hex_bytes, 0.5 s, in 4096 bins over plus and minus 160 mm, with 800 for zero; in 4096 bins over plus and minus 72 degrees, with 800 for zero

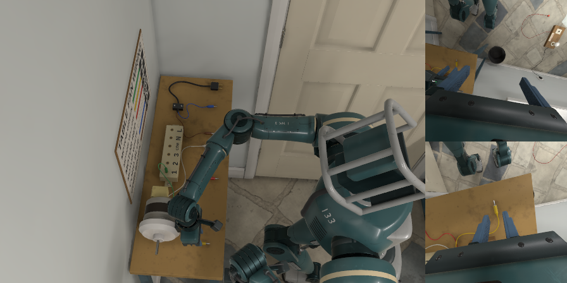R -18 1346 511, 21 98 -1, -6 0 -100, 29. L 89 1144 302, 0 100 0, -6 0 -100, 110. Base. Camera 1405, 2 84 54, 100 -2 0

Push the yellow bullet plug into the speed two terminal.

7E87EEA4B7FE80280DCDD800800800800800800000800800800
